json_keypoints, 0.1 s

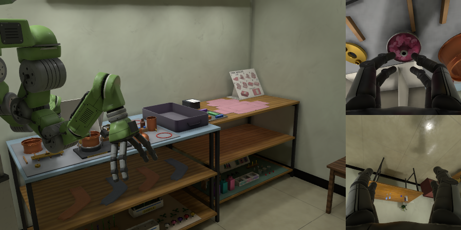R 105 -568 1068, 3 -34 -94, 100 8 0, 126, tips 18 -74 147, 18 74 147, -18 74 147, -18 -74 147. L 548 468 840, 14 19 -97, -80 60 0, 32, tips 18 24 147, 18 -24 147, -18 -24 146, -18 24 146. Base. Camera -520 -1148 1454, 79 56 -26, 57 -82 -4
{"right": {"points": [101.0, -527.8, 1181.2, 31.8, -574.5, 1068.3, 177.4, -562.4, 1068.5], "thumb": [18.4, -73.9, 146.6], "index": [18.4, 73.7, 146.7], "middle": [-18.4, 73.7, 146.7], "ring": [-18.4, -73.7, 146.7]}, "left": {"points": [531.1, 445.7, 956.6, 527.4, 483.9, 839.9, 569.1, 452.3, 840.0], "thumb": [17.9, 24.1, 147.0], "index": [18.4, -24.3, 146.6], "middle": [-18.4, -23.6, 146.4], "ring": [-18.4, 23.9, 146.4]}, "base": [0.0, 0.0, 0.000]}

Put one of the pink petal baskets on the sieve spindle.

{"right": {"points": [101.2, -527.7, 1181.3, 31.8, -574.3, 1068.4, 177.4, -562.3, 1068.5], "thumb": [18.4, -73.8, 146.7], "index": [18.4, 73.6, 146.7], "middle": [-18.4, 73.6, 146.7], "ring": [-18.4, -73.6, 146.7]}, "left": {"points": [530.6, 444.7, 943.6, 527.5, 483.5, 827.1, 569.3, 451.9, 827.2], "index": [18.4, -24.4, 146.5], "middle": [-18.4, -23.1, 146.8], "ring": [-18.4, 23.4, 146.7]}, "base": [0.1, -0.1, 0.000]}
